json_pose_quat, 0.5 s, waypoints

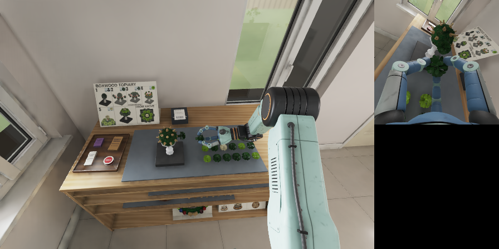R 525 -66 953, 40 87 -28, 91 -40 6, 32, tips 0 -23 146, 21 12 146, -22 13 146. Base. Head -20 42. Camera 52 181 1526, 70 -25 -67, -34 -94 0
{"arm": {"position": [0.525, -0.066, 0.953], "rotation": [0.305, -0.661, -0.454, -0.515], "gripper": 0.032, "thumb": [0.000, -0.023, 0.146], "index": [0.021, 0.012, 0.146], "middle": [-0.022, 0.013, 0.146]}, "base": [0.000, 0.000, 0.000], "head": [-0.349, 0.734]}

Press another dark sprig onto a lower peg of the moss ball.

{"arm": {"position": [0.502, 0.004, 0.953], "rotation": [0.242, -0.675, -0.248, -0.651], "gripper": 0.017, "thumb": [0.000, 0.002, 0.133], "index": [-0.011, -0.007, 0.124], "middle": [0.010, -0.005, 0.125]}, "head": [-0.346, 0.735]}
